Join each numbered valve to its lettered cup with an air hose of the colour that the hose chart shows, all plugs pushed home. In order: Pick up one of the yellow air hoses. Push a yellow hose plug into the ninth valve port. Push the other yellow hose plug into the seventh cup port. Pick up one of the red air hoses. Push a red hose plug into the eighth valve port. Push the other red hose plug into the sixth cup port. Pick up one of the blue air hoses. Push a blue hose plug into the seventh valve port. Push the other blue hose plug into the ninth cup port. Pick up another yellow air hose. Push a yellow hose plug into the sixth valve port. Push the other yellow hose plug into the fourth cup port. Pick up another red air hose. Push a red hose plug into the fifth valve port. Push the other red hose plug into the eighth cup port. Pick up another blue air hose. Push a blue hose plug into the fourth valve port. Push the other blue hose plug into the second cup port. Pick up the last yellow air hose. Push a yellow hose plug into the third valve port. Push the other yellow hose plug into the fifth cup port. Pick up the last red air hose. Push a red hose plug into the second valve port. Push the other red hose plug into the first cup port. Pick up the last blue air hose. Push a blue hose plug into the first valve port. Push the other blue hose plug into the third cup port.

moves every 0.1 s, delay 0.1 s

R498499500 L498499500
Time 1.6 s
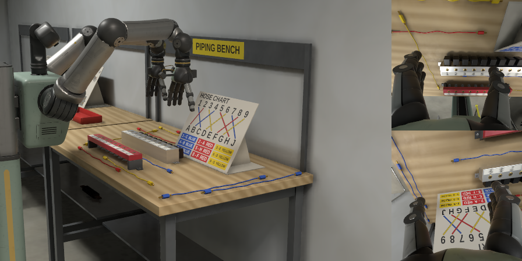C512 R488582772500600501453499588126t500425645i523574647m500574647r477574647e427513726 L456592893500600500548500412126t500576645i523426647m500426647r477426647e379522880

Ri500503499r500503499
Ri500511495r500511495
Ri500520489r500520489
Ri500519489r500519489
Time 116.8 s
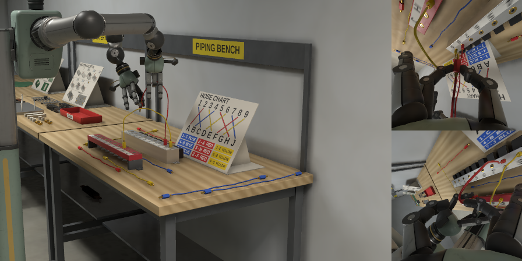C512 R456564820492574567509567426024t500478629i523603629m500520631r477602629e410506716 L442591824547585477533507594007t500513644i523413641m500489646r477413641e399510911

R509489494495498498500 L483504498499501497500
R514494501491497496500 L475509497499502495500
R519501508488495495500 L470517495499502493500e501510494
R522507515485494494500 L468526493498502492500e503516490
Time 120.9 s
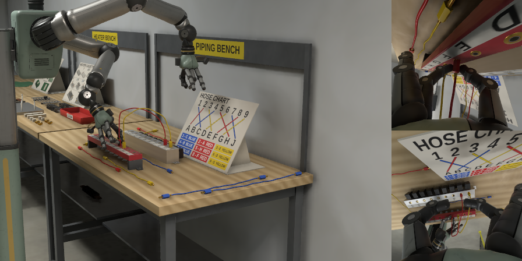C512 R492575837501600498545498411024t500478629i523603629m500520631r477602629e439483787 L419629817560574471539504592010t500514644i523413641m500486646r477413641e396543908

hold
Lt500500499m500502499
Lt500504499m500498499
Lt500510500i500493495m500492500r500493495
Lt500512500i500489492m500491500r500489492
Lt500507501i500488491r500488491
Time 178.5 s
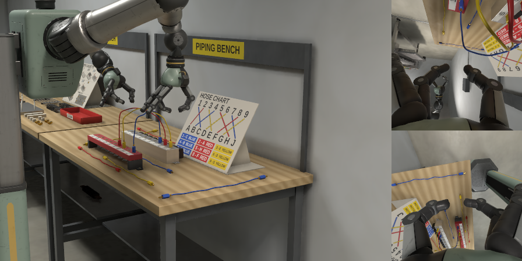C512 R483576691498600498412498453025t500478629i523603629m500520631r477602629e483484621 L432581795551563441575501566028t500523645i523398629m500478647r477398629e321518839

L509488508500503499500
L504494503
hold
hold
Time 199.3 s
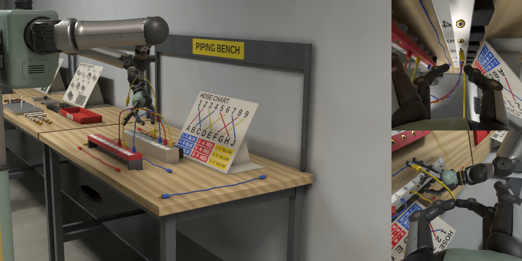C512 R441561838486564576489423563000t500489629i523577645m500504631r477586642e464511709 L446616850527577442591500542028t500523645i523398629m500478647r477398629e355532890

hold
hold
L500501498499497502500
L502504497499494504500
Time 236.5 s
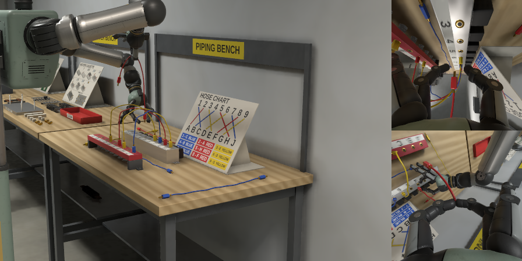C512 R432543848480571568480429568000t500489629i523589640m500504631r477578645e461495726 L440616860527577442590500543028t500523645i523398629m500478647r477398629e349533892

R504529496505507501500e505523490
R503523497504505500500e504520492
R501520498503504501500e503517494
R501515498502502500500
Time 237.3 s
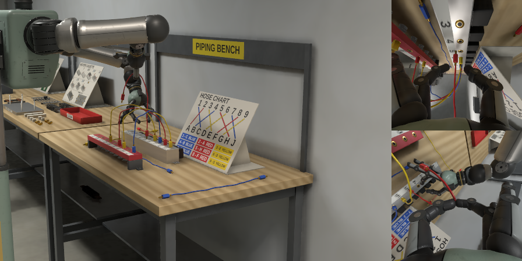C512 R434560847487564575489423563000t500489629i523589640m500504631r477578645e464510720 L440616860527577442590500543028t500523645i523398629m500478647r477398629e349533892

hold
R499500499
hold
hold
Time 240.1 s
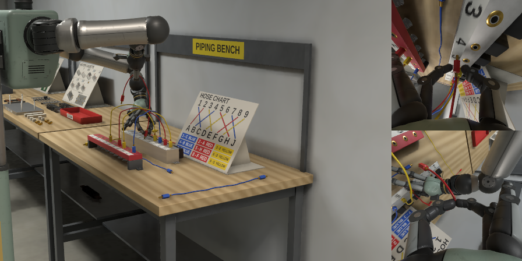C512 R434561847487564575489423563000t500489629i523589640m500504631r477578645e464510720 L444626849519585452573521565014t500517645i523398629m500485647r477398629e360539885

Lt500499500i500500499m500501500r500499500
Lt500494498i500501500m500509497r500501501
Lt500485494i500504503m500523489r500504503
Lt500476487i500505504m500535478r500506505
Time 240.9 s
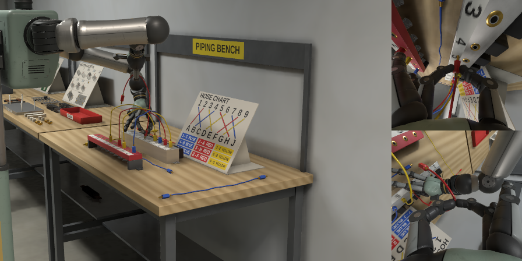C512 R434561847487564575489423563000t500489629i523589640m500504631r477578645e464510720 L444626849519585452573521565006t500513644i523406636m500489646r477410639e360538885

R503498499 L501494500499504495500i500507504
R504497500 L502496500499508493500i500507504r500502501
R504496500 L503497501499510490500
R504496500 L504498501499510489500i500505503
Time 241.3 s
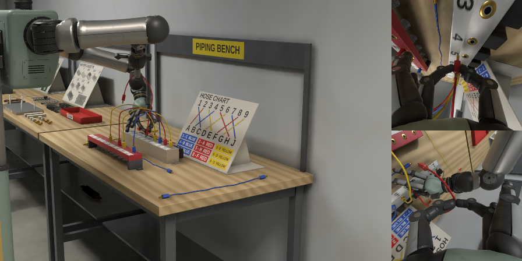C512 R436560847487564575489423563000t500489629i523589640m500504631r477578645e464510720 L445624849522583449579516559006t500513644i523414641m500489646r477412640e359538886

R504497500 L503499501498510489500i500505503r500503502
R504497500 L504499501498510490500i500505503r500504502
R503497499 L503499501499508491500i500505502
R502498499 L502498500499506493500
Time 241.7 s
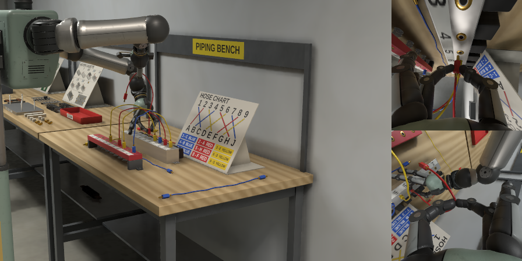C512 R438559848487564575489423563000t500489629i523589640m500504631r477578645e464510720 L448624850526578443589504546006t500513644i523420644m500489646r477415642e358539886

Lr500503501
R499499499
L499499498r500504502
Lr500504502
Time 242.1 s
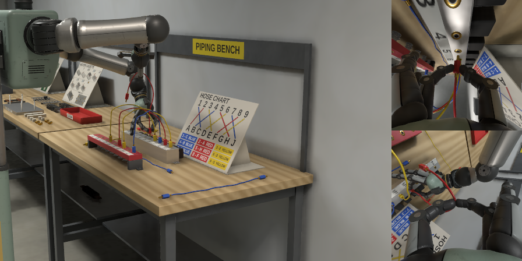C512 R438559848487564575489423563000t500489629i523589640m500504631r477578645e464510719 L448624850527576441591500542006t500513644i523423645m500489646r477419644e358539886

hold
hold
hold
R499501499 L500502499500500503500
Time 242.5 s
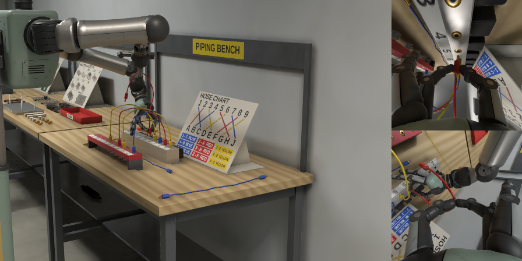C512 R438559848487564575489423563000t500489629i523589640m500504631r477578645e464510719 L448624850527576441591500542006t500513644i523423645m500489646r477422645e358539886

R499502499 L501505500500500505500
R500504499 L501506499500500504500
R500506499 L499507499
R498506499 L498508499
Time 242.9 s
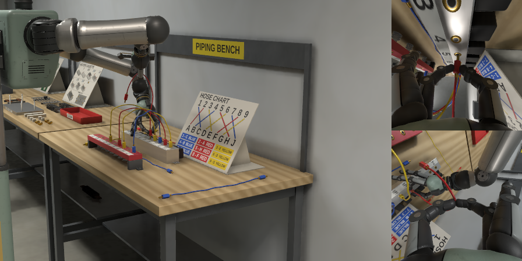C512 R439560848487564575489423563000t500489629i523589640m500504631r477578645e464510720 L449626850523578441590505542006t500513644i523423645m500489646r477422645e362539884

R498506499 L498508499
R499506499 L497509499
R500507499 L497512499
R500505499 L497512499
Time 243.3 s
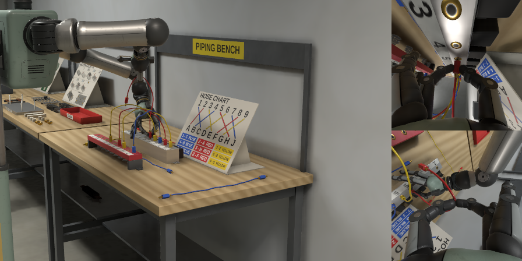C512 R438563848487564575489423563000t500489629i523589640m500504631r477578645e464512720 L448629850524577441590505542006t500513643i523423645m500489646r477422645e362540883

R500504499 L496514499
L496515499
L497511499
L497508499
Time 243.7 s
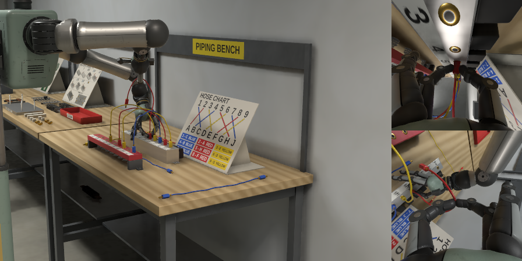C512 R438565847487564576489423563000t500489629i523589640m500504631r477578645e465513720 L448630850524577441591504542006t500512643i523423645m500489646r477422645e363541882

L498505499t500482492m500529484
L498502499t500494498m500511496
L498501499t500499500m500501500
L499501499
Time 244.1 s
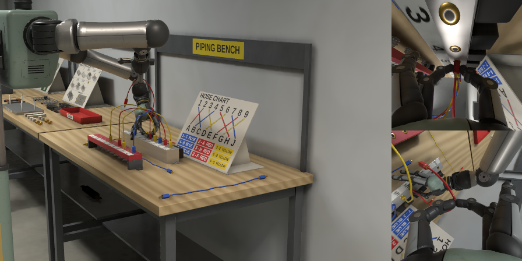C512 R439565848487564575489423563000t500489629i523589640m500504631r477578645e465514720 L448630850523577441590505542008t500513644i523423645m500488646r477422645e363541882

hold
L498500498t500499499
L498500498i500497499m500503499r500497499
hold
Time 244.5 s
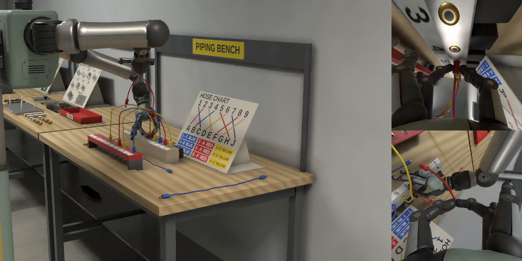C512 R438565848487564575489423563000t500489629i523589640m500504631r477578645e465513719 L448630850523578441590505542010t500514644i523423645m500486647r477422645e363541882

Lt500502501i500479488m500502499r500480488
Lt500498500i500479487m500508497r500480486
Lt500493498i500489493m500515494r500490493
Lt500487495i500502501m500520491r500501501
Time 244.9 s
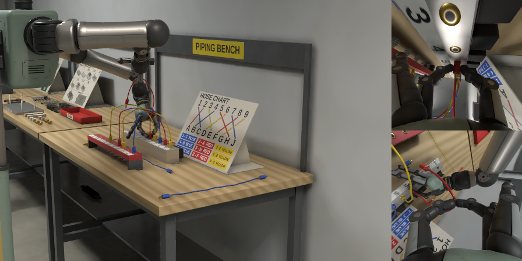C512 R438565848487564575489423563000t500489629i523589640m500504631r477578645e465513719 L448630850523578441590505542010t500515644i523404634m500488646r477404635e363541882

Lt500488495i500506505m500518492r500507505
Lt500490496i500507505m500516493
Lt500492497i500507504m500514495r500506504
Lt500493498i500504503m500512496r500507504
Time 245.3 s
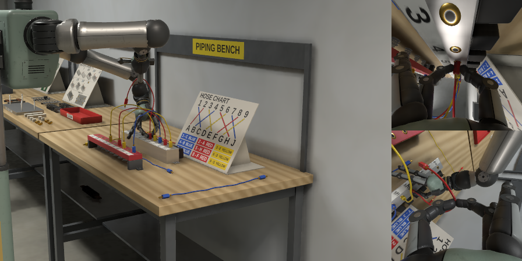C512 R438565847487564575489423563000t500489629i523589640m500504631r477578645e465513719 L448630850523578441590505542008t500514644i523410639m500488646r477410639e363541882

Lt500494498i500505503m500510496r500507504
Lt500495498i500505503m500509496
Lt500497499i500501500m500506498r500504502
Lt500498499i500499499m500504498r500501500
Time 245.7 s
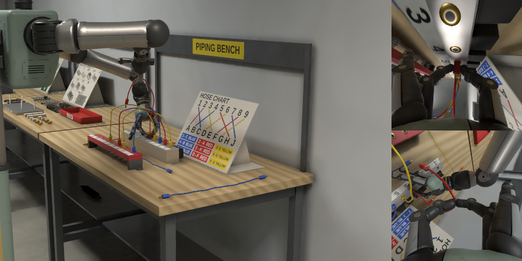C512 R438565848487564575489423563000t500489629i523589640m500504631r477578645e465513719 L448630850523578441590505542009t500514644i523416643m500488646r477417643e363541882

Lm500503499r500498498
Lt500498499i500498499r500495497
Lt500496499m500507498
Lt500494498i500502501m500509497r500500501
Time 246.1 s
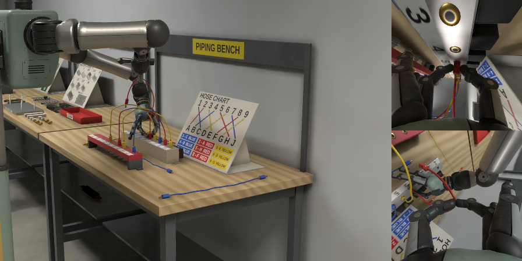C512 R438565848487564575489423563000t500489629i523589640m500504631r477578645e465513719 L448630850523578441590505542010t500514644i523413641m500487646r477415641e363541882

Lr500504502
Lt500497499i500501500m500504499r500503501
L499500499t500501500i500498499m500499500r500499499
hold
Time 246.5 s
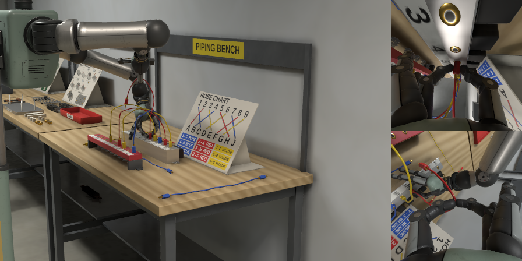C512 R438565848487564575489423563000t500489629i523589640m500504631r477578645e465513719 L448630850523578441590505542009t500514644i523415642m500487647r477417643e363541882

Lt500501500m500499500
Lt500501500m500499500
Lt500502500m500499500
Lt500506500i500499499m500495500r500498499
Lt500507500i500492495m500493500r500491494
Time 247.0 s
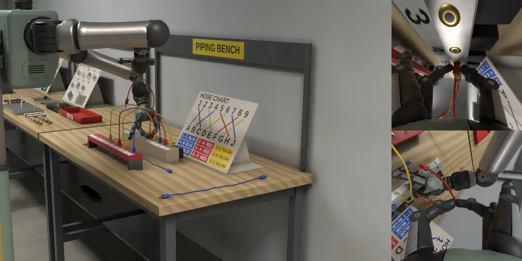C512 R438565848487564575489423563000t500489629i523589640m500504631r477578645e465513719 L448631850523578441590505542013t500516644i523413641m500485647r477415641e363541882

Li500489492r500489493
Li500489492r500488491
Li500496496r500492494
Lt500501501i500493494m500499500r500494495
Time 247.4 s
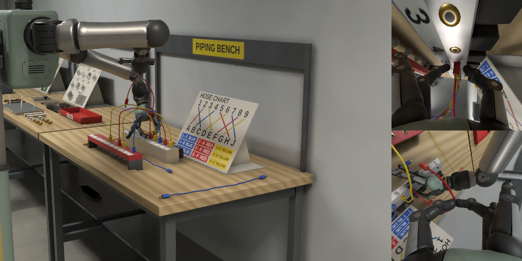C512 R438565848487564575489423563000t500489629i523589640m500504631r477578645e465513719 L448630850523578441590505542026t500522644i523404635m500479647r477404634e363541882

Li500495496r500496497
hold
L498498500
L497494502
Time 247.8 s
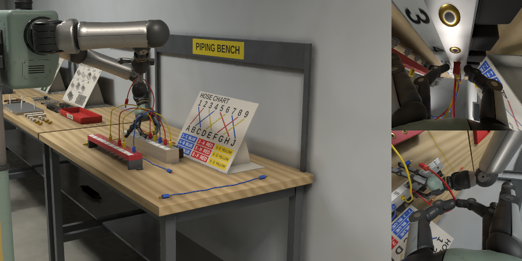C512 R438565848487564575489423563000t500489629i523589640m500504631r477578645e465513719 L448630850523578441590505542028t500523645i523398630m500478647r477398629e363541882

L495488507
L491482512500499500500
L483478515500496501500
L475476517501492502500
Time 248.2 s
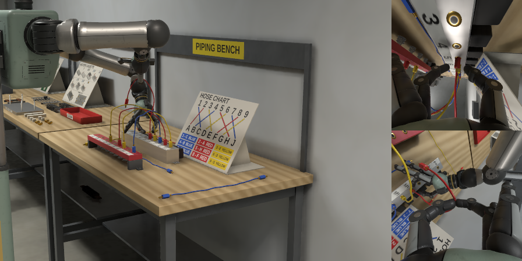C512 R439565847487564576489423563000t500489629i523589640m500504631r477578645e465513719 L446625854524578442590505544028t500523645i523398629m500478647r477398629e360539885

L467474517501488502500
L461474515501486503500
L459474512501484504500
L462471506501484504500
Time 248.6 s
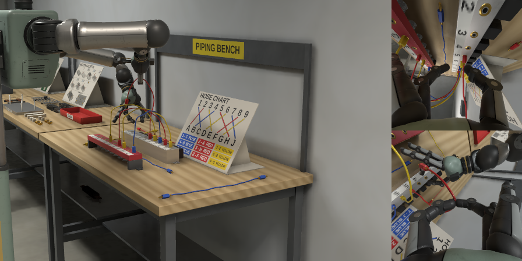C512 R438565848487564575489423563000t500489629i523589640m500504631r477578645e465513719 L431614861531580449580507560028t500523645i523398629m500478647r477398629e339535895

L466468499500484504500
L471464492500484504500e463484506
L478461485501485504500e474481504
Re500497502 L485459480501485504500e484485502
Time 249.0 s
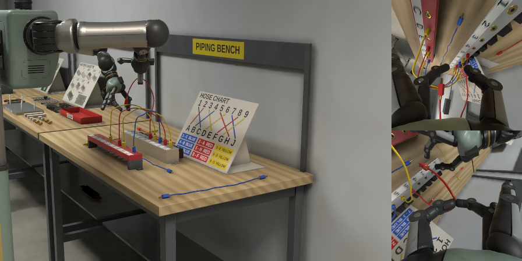C512 R438565848487564575489423563000t500489629i523589640m500504631r477578645e465513719 L418600861539582458561511578028t500523645i523398629m500478647r477398629e318529900

L493462478501485503500e497490501
L499467478501486503500e509489501
L502474482501489503500
L503482487500493502500
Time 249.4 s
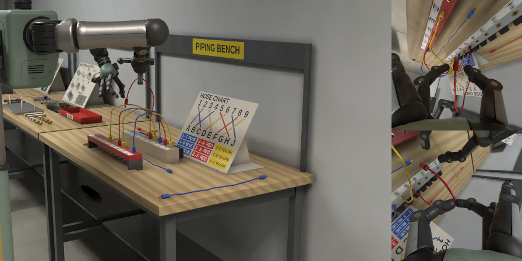C512 R438565848487564575489423563000t500489629i523589640m500504631r477578645e464513720 L415584852543585469542511590028t500523645i523398629m500478647r477398629e315523900

L502490492500496501500
hold
hold
hold
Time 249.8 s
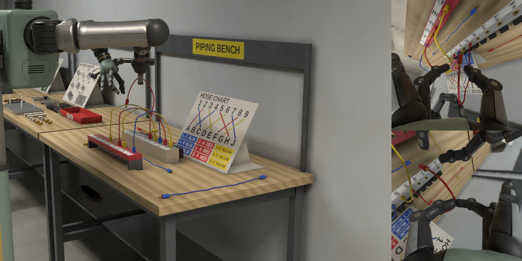C512 R438565848487564575489423563000t500489629i523589640m500504631r477578645e465513720 L416581850544585471537512592028t500523645i523398629m500478647r477398629e318521900

hold
hold
L500499498
hold
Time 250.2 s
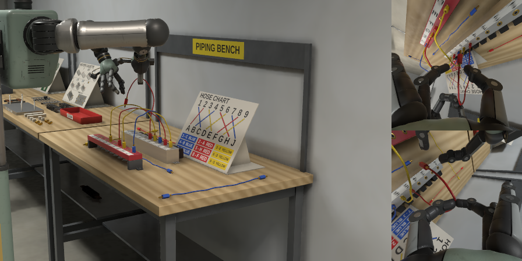C512 R438565848487564575489423563000t500489629i523589640m500504631r477578645e464513720 L416581850544585471537512592028t500523645i523398629m500478647r477398629e318521900

hold
hold
hold
hold
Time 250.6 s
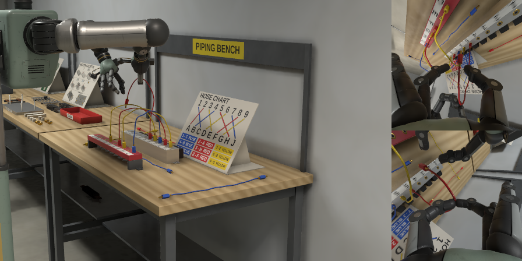C512 R438565848487564575489423563000t500489629i523589640m500504631r477578645e464513720 L416581850544585471537512592028t500523645i523398629m500478647r477398629e318521900

L500499498
hold
hold
hold
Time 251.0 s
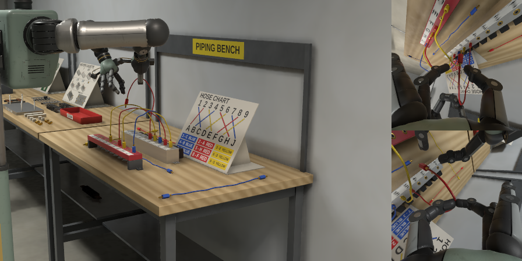C512 R438565848487564575489423563000t500489629i523589640m500504631r477578645e464513720 L416581849544585471537512592028t500523645i523398629m500478647r477398629e318521900

hold
hold
hold
hold
